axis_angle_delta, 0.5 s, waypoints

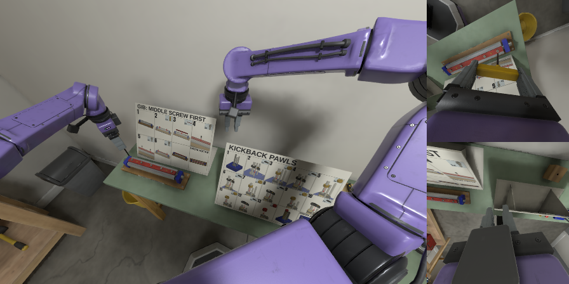R 460 -220 324, 0 0 -100, -33 -94 0, 22. L 646 211 223, 0 1 -100, 95 33 0, 83. Base. Camera 123 -27 692, 61 -22 -76, -35 -94 0

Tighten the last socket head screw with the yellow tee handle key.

right position: 0.0 0.0 0.0
left position: 0.0 0.0 -1.8; gripper: 7.3
base: 0.0 0.0 0.0
